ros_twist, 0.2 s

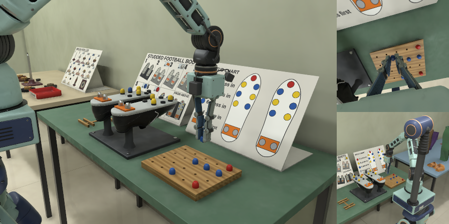R 535 -202 86, 0 0 -100, 4 -100 0, 16. Base. Camera -37 -772 404, 58 76 -30, 79 -61 0

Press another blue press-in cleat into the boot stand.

twist: {linear: {x: 0.015, y: 0.160, z: 0.169}, angular: {x: 0.00, y: 0.00, z: 0.00}}
gripper: {position: 0.000}
cmd_vel: {linear: {x: 0.000, y: 0.000}, angular: {z: 0.00}}
